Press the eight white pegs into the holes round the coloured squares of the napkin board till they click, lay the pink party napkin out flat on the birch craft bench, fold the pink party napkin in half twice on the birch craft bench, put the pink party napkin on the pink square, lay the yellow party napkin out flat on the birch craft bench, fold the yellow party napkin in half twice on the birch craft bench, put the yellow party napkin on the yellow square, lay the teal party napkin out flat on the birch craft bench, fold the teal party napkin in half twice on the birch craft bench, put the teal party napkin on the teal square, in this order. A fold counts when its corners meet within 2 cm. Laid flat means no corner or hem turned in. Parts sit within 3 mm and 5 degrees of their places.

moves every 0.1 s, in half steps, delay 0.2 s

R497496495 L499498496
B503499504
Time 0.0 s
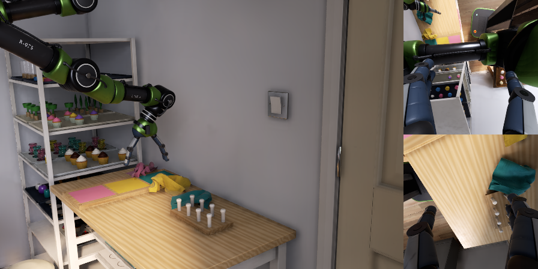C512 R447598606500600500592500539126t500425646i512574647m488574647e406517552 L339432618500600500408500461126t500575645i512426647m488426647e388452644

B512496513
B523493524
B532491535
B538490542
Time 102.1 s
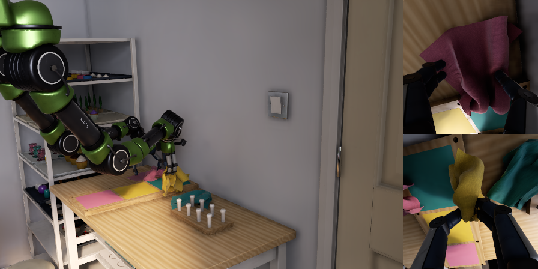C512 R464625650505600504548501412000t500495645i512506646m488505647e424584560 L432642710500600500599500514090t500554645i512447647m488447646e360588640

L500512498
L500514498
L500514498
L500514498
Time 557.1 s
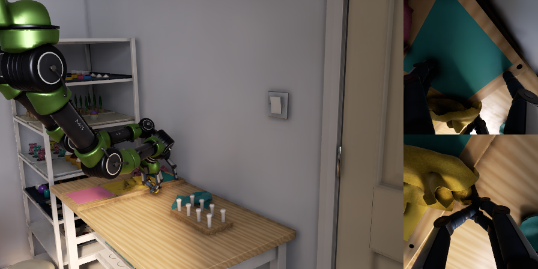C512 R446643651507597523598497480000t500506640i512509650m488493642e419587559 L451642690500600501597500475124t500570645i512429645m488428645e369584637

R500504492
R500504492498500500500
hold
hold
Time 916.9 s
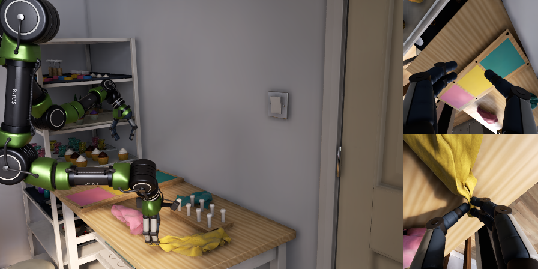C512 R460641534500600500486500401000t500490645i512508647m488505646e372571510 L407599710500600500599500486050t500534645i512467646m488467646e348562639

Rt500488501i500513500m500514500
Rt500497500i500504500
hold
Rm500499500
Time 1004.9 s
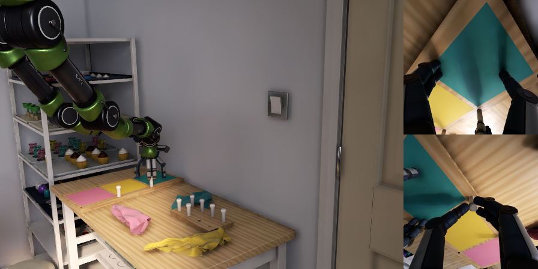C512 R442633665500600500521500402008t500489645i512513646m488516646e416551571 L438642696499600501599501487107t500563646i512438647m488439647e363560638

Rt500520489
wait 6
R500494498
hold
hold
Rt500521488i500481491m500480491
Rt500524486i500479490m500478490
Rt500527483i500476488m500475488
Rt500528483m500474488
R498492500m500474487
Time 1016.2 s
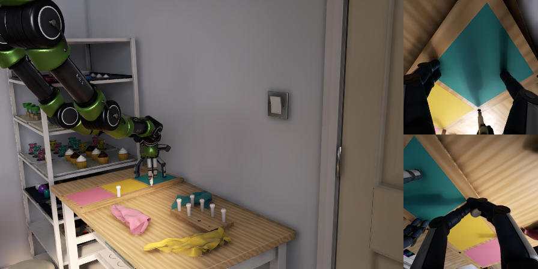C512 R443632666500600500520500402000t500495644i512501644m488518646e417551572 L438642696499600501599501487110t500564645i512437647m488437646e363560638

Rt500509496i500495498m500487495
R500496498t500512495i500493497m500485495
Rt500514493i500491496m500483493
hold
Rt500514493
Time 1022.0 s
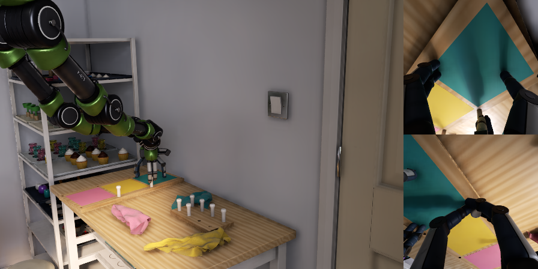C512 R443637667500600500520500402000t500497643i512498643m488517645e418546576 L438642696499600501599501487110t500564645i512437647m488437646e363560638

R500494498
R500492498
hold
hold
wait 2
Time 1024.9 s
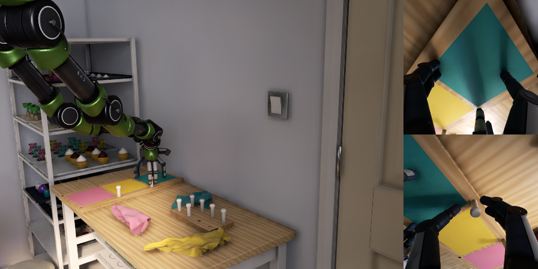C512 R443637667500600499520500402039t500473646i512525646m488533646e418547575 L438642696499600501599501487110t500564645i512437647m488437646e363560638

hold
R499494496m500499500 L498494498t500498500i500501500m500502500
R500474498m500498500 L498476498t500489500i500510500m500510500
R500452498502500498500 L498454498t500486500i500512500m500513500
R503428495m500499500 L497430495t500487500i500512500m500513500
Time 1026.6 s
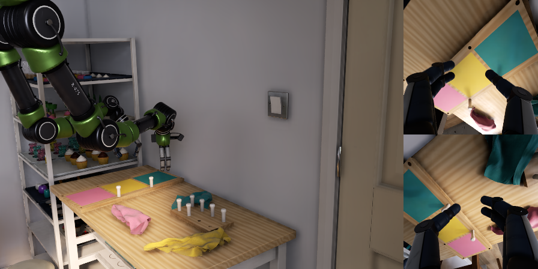C512 R460616644501600501522501402037t500472646i512526646m488526646e418563552 L411615691500600500600500490055t500536645i512463647m488463646e343572623

R559494416500498500500 L410470480498496502500
R563494417500496500500 L407472477498494502500
R563492417 L405476473500492500500
R561494416 L407480467500490500500
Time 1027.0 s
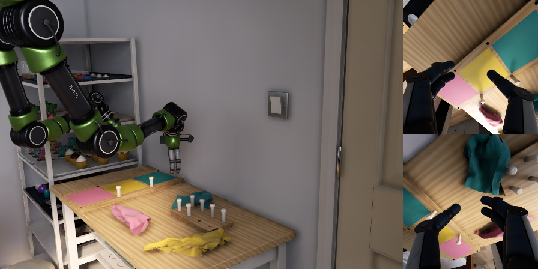C512 R471615630500600501523501403037t500472646i512526646m488526646e420566545 L396610688500600500600500493059t500539645i512462646m488463646e336574616

R562496414 L410484462500488500500
R562498414500498500500 L414488459500486502500
R562498414 L416490459500486502500
R562500414498496500500 L417490457500484502500
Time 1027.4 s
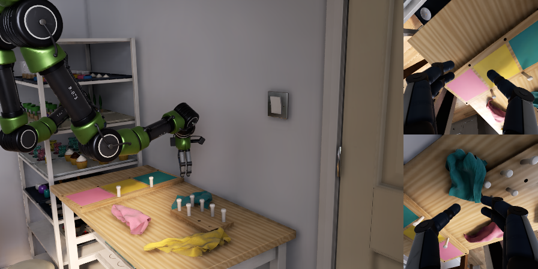C512 R482614616500600501525501403037t500472646i512526646m488526646e423567539 L381606683501600500600499498059t500539645i512462646m488463646e330576607

R563500417 L415490457500484502500
R563502417 L415488457500484502500
R561502416500498500500 L414488459500486502500
R560502414 L413488456500486502500
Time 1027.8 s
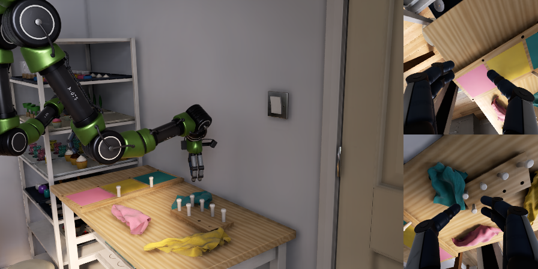C512 R492614602500600501526501403037t500472646i512526646m488526646e427567535 L367605676501600500600499507059t500539645i512462646m488463646e326576596

R560502412500496500500 L413490456500484500500
R560504412 L412492458500484500500
R559508416 L412496458500484502500
R555524427 L414502461500484502500
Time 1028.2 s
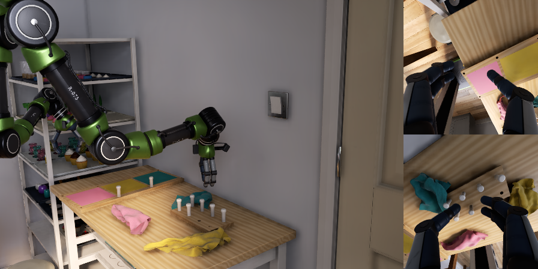C512 R503614588500600501527501404037t500472646i512526646m488526646e431566531 L352603669501600500599499516059t500539645i512462646m488463646e325575585

R547540440498498500500 L418508461500486502500
R528552461 L434512471500488502500
R514550480 L453512479500492502500
R504534493500500498500 L474510489
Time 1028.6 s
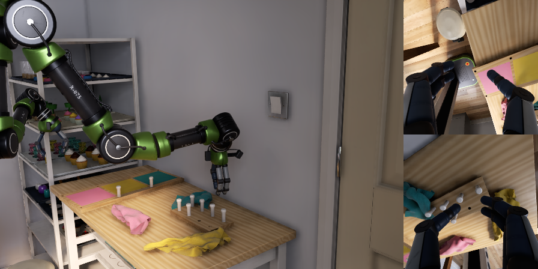C512 R513618576500600501529501404037t500472646i512526646m488526646e437564528 L338603662501600501597499525059t500539645i512462646m488463646e329573576

hold
hold
R496500499
hold
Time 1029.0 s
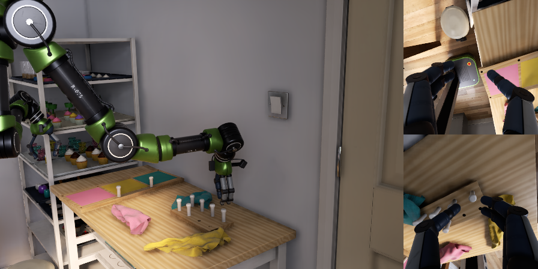C512 R515625573500600501529501404037t500472646i512526646m488526646e439563527 L332605659500600500596500528059t500539645i512462646m488463646e332572573

hold
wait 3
R498498502 L496500501
hold
L496500501
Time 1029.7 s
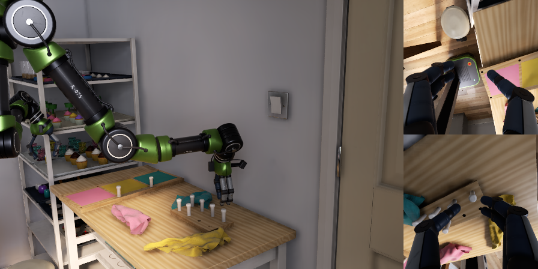C512 R515625573500600501529501404037t500472646i512526646m488526646e438563527 L332605659500600500596500528059t500539645i512462646m488463646e332572573

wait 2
L498500500
hold
R498502500
R498510500
R498518500
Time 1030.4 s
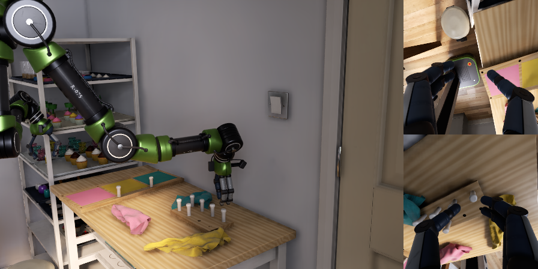C512 R515625573500600501529501404037t500472646i512526646m488526646e438563527 L332605660500600500596500528059t500539645i512462646m488463646e332572573

R498528498
R498534498
R496540497498500500500
R496536499
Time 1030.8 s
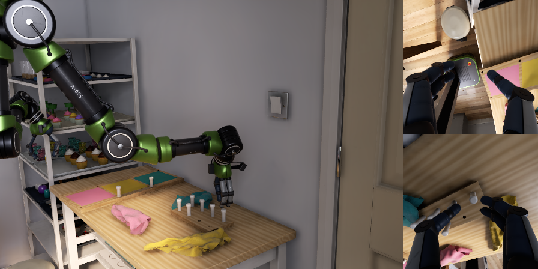C512 R515628574500600501529501404037t500472646i512526646m488526646e438563527 L332605660500600500596500528059t500539645i512462646m488463646e332572573

R496530499
R498522500500500500500
hold
hold
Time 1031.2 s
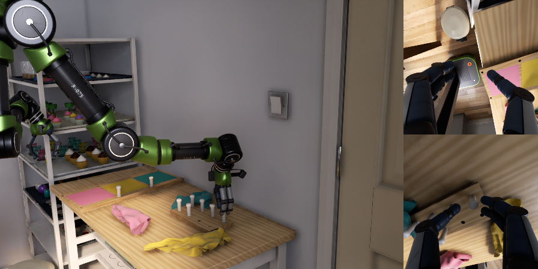C512 R514634573500600500529500404037t500472646i512526646m488526646e439562528 L332605660500600500596500528059t500539645i512462646m488463646e332572573

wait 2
Rt500504500i500497500m500497500
Rt500505500i500496500m500495500
Rt500505500
Rt500505500i500496500m500495500
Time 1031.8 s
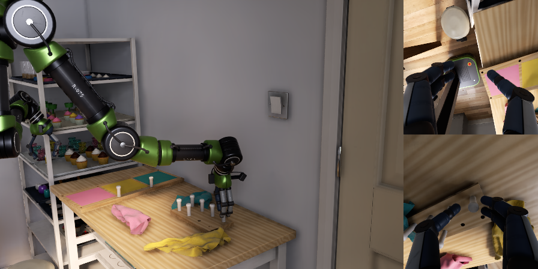C512 R514636573500600500529500404036t500473646i512526646m488526646e440562528 L332605660500600500596500528059t500539645i512462646m488463646e332572573

Rt500505500i500496500m500495500
Rt500505500i500496500
Rt500505500i500496500m500495500
Rt500505500i500496500m500495500
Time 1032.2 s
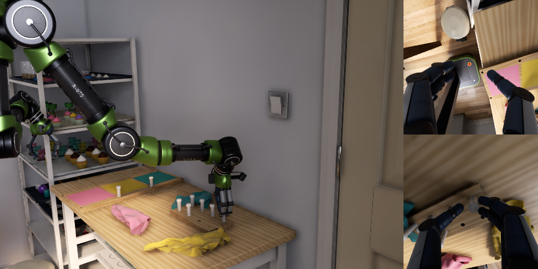C512 R514636573500600500529500404024t500479646i512521646m488520646e440562528 L332605660500600500596500528059t500539645i512462646m488463646e332572573

Rt500505500i500496500
Rt500505500i500496500m500495500
Rt500505500i500496500m500495500
Rt500505500i500496500m500495500
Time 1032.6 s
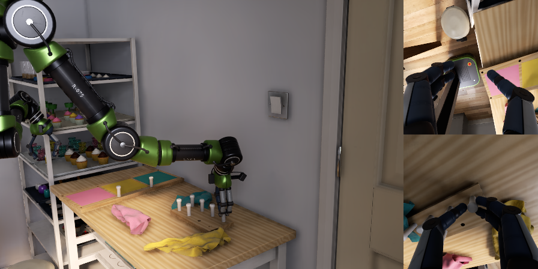C512 R514636573500600500529500404013t500485646i512517646m488515646e440562528 L332605660500600500596500528059t500539645i512462646m488463646e332572573

Rt500505500i500496500m500495500
Rt500501500i500501500m500495500
Rt500505498i500497499m500497499
Rt500516491i500488495m500488494
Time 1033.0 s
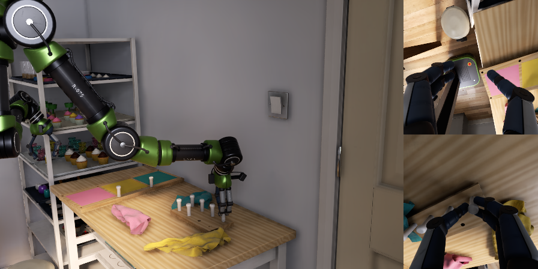C512 R514636573500600500529500404005t500490646i512513647m488510647e440562528 L332605660500600500596500528059t500539645i512462646m488463646e332572573

Rt500526484i500479490m500482490
Ri500478490m500482490
Rt500522487i500477489m500486493
Rt500516492i500479491m500494498
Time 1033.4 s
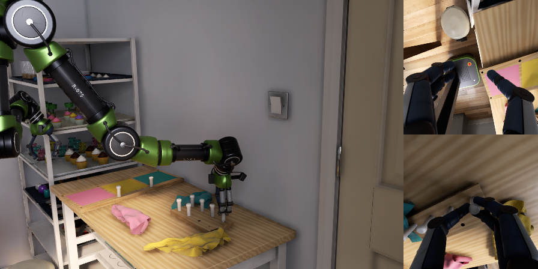C512 R515636573500600500529500404000t500494644i512513646m488505645e440562528 L332605660500600500596500528059t500539645i512462646m488463646e332572573

Rt500515492
hold
Rm500494497
hold
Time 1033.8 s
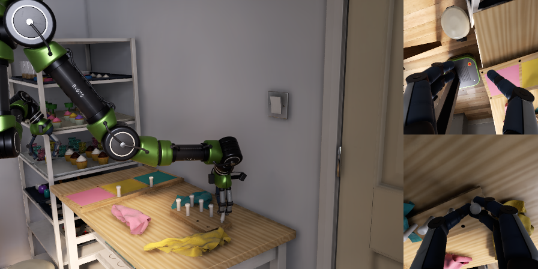C512 R515636573500600500529500404000t500495643i512513646m488502644e440562528 L332605660500600500596500528059t500539645i512462646m488463646e332572573

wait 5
Rt500515492i500478490m500495498
hold
hold
hold
hold
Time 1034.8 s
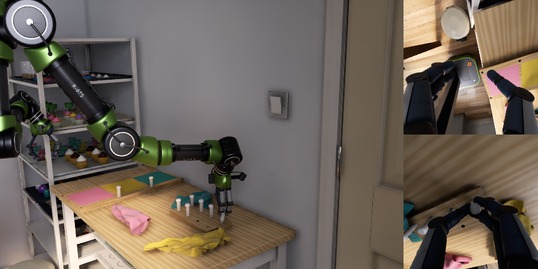C512 R514636573500600500529500404000t500495643i512513646m488503644e440562528 L332605660500600500596500528059t500539645i512462646m488463646e332572573

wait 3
Ri500478489
hold
hold
R498496500
R498490500
R496486499
R496484499t500514493i500477488m500496498
R496482499
R498482498
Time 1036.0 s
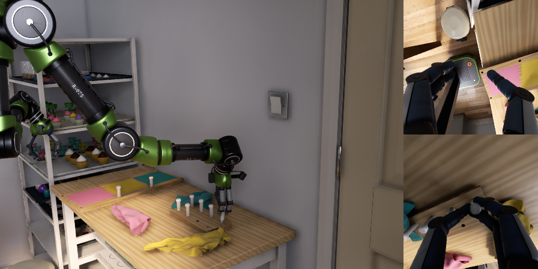C512 R514635573500600500529500404000t500495643i512513646m488503644e439562528 L332605660500600500596500528059t500539645i512462646m488463646e332572573

R498484498t500517491i500483493m500491495
R500484498
R498484498
R498482498
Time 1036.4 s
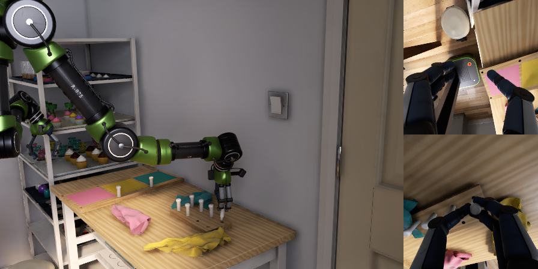C512 R514632573500600500529500404000t500495643i512513646m488502644e439563528 L332605660500600500596500528059t500539645i512462646m488463646e332572573

R498482498
R498482498
R498484500
R498484500
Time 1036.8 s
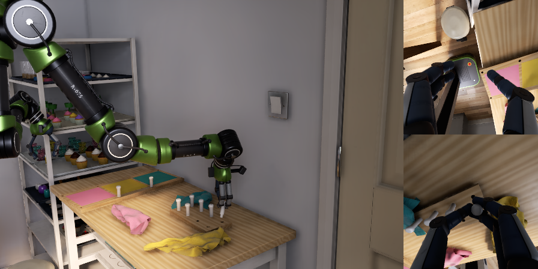C512 R514630573500600500529500404000t500498642i512511646m488502643e438563527 L332605660500600500596500528059t500539645i512462646m488463646e332572573

hold
hold
R498496500
hold
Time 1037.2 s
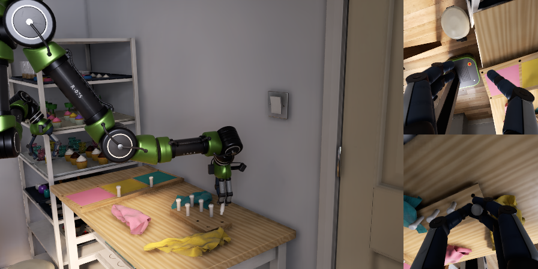C512 R514627573500600500529500404000t500498642i512511646m488502643e438563527 L332605660500600500596500528059t500539645i512462646m488463646e332572573

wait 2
R498478500t500513493i500486494m500493497
R496458501t500510495i500488495m500495498
R480442506500498500500t500508496i500490496m500496499
R461440511500496500500t500507497i500491497m500497499
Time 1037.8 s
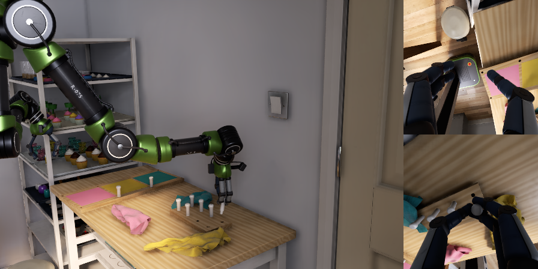C512 R514626573500600500529500404000t500498642i512511646m488502643e438563527 L332605660500600500596500528059t500539645i512462646m488463646e332572573

R435454518502492500500t500506497m500498499
R414474524502488500500t500508496m500497498
R403488528502486500500i500489496m500496499
R401494527502488502500t500509495m500495498
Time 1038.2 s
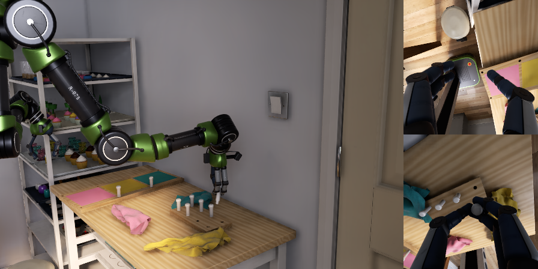C512 R509617575500600500531500405000t500497643i512512646m488502643e434566527 L332605660500600500596500528059t500539645i512462646m488463646e332572573

R399496527502488502500m500496499
R399498527502488502500t500509496
R399500527504486501500
R400502529504486501500t500508496
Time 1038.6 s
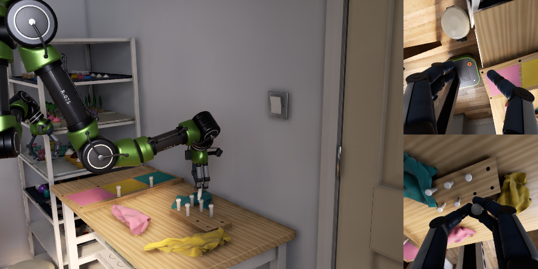C512 R493616579500600501538501407000t500498643i512512646m488502643e422570525 L332605660500600500596500528059t500539645i512462646m488463646e332572573

R400502529504486501500
R400500529502488500500
R400498529502488500500
R401498527502488502500
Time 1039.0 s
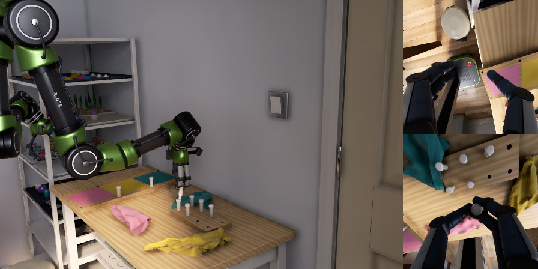C512 R476616584500600503545503411000t500498643i512512646m488502644e411574522 L332605660500600500596500528059t500539645i512462646m488463646e332572574

R401498527504486503500
R401498525504486503500
R403498528504486501500
R403500528502488500500
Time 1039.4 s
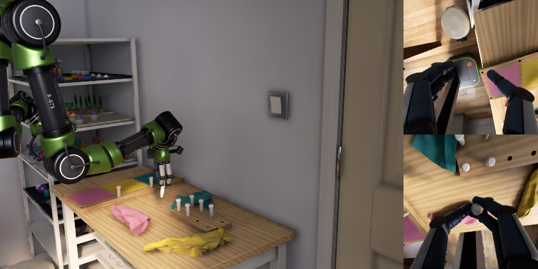C512 R460616589499600504551504414000t500498643i512512646m488502644e403575519 L332605660500600500596500528059t500539645i512462646m488463646e332572574

R402500530502488500500
R400502529502488500500
R400502529504486501500
R400502529504486503500
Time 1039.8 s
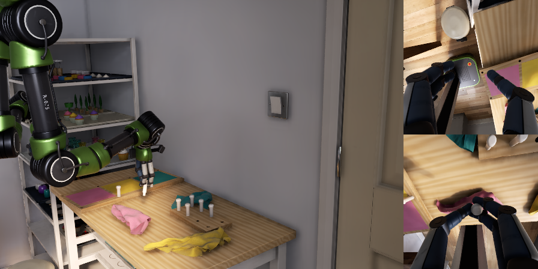C512 R443616594499600505558505418000t500498643i512512646m488502644e396576515 L332605660500600500596500528059t500539645i512462646m488463646e332572574

R399500527504486503500
R399498527504488503500
R397498525504488501500
R397498526504488501500
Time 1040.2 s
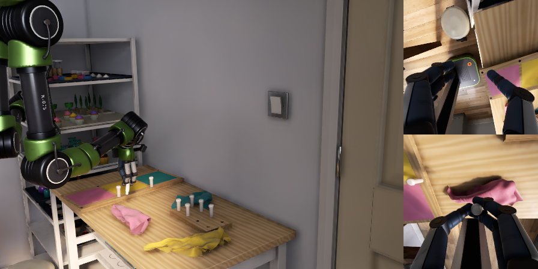C512 R427617599498600506564506423000t500498643i512512646m488502644e393576511 L332605660500600500596500528059t500539645i512462646m488463646e332572574

R397498526504486501500
R397498526504486503500
R400498529504486503500
R400500529502488502500
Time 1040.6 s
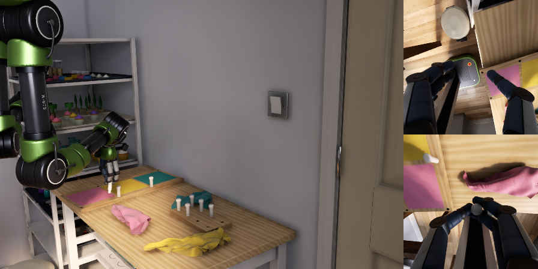C512 R409616604497600507569507428000t500498643i512512646m488502644e392576508 L332605660500600500596500528059t500539645i512462646m488463646e332572574

R400500529502488500500
R403506528504488501500
R416526522504488501500m500495498
R433548517
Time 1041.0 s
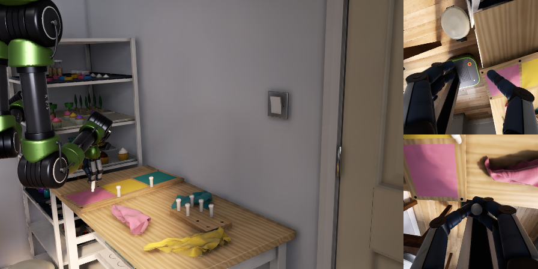C512 R393616609497600508575508434000t500498643i512512646m488502644e393576509 L332605660500600500596500528059t500539645i512462646m488463646e332572574

R460558508502494502500
R481554502
R494536499
R498518498
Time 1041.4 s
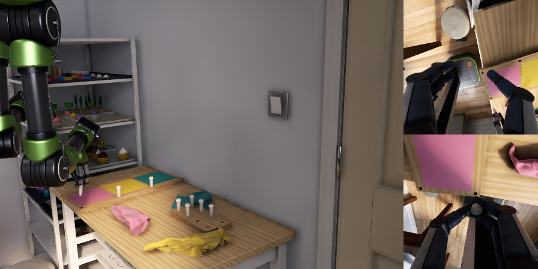C512 R381623612496600509578509438000t500497643i512511646m488502644e393576510 L332605660500600500596500528059t500539645i512462646m488463646e332572574

hold
hold
hold
hold
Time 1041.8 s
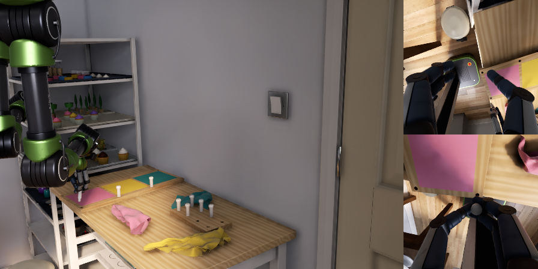C512 R380627612495599509578510439000t500497643i512511646m488502644e393576510 L332605660500600500596500528059t500539645i512462646m488463646e332572574

hold
R500500498
hold
R501500496
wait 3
R500502500505500497500
R500506500509500494500
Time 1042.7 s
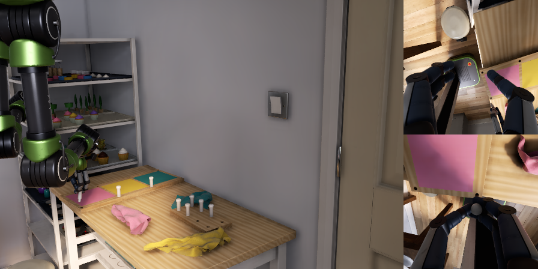C512 R380628612495599509578510439000t500497643i512511646m488502644e393576510 L332605660500600500596500528059t500539645i512462646m488463646e332572574

R498512498514502493500
R496516497516502491500
R496518497518502489500
R496518497519500487500
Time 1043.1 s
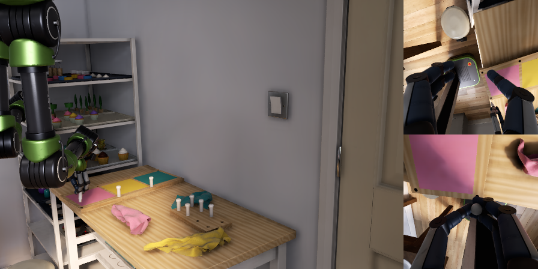C512 R380629612498599513578510439000t500497643i512511646m488502644e393576508 L332605660500600500596500528059t500539645i512462646m488463646e332572574

R498516498518500489500
R498512498514500493500
R498508498509500496500
hold
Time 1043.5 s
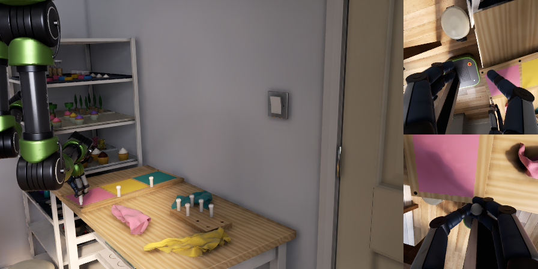C512 R380631612504597524579512440000t500497643i512511646m488501644e393576502 L332605660500600500596500528059t500539645i512462646m488463646e332572574

hold
hold
R498502498
R497504495
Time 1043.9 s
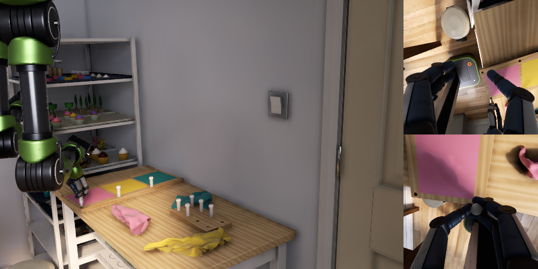C512 R380633612506596527579512440000t500497643i512511646m488501644e393576501 L332605660500600500596500528059t500539645i512462646m488463646e332572574

hold
hold
hold
hold
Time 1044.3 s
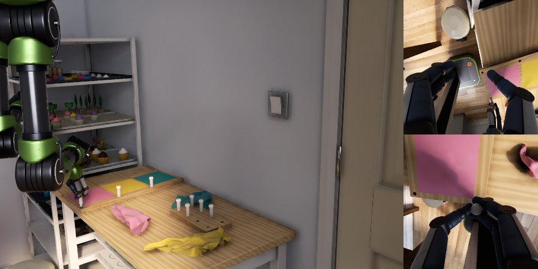C512 R379633612506596527579512440000t500497643i512511646m488501644e393576500 L332605660500600500596500528059t500539645i512462646m488463646e332572574

R500502498
R500504498
R500506498
R500506498
R500506498
R500506498
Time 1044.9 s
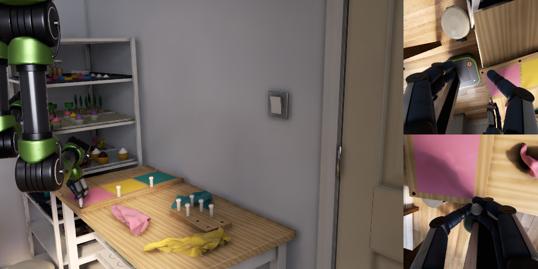C512 R379634612506596527579512440000t500497643i512511646m488501644e393576500 L332605660500600500596500528059t500539645i512462646m488463646e332572574

R500506498
R500506498
R500506500
R500508500
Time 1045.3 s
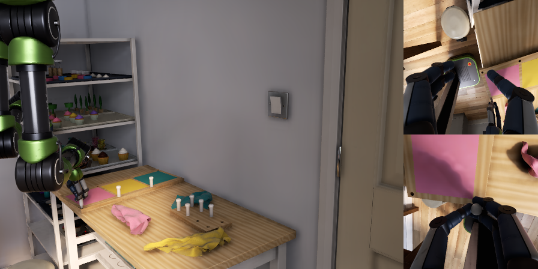C512 R380635612506596527579512440000t500497643i512511646m488501644e393576500 L332605660500600500596500528059t500539645i512462646m488463646e332572574

hold
hold
hold
hold
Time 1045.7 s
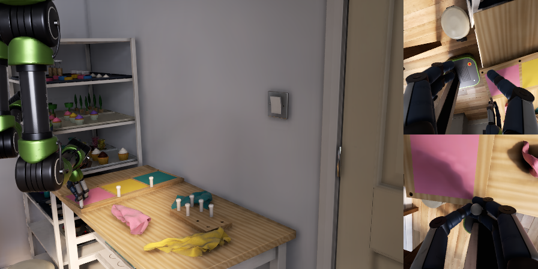C512 R380636612506596527579512440000t500497643i512511646m488501644e393576500 L332605660500600500596500528059t500539645i512462646m488463646e332572574

R498504498
R498506498
R498508498
R498510498
R498510498
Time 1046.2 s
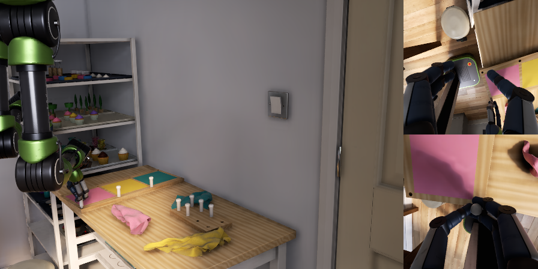C512 R380636612506596527579512440000t500497643i512511646m488501644e393576500 L332605660500600500596500528059t500539645i512462646m488463646e332572574

R499512496t500509496
R501512496i500491497
R501514496
R501514496
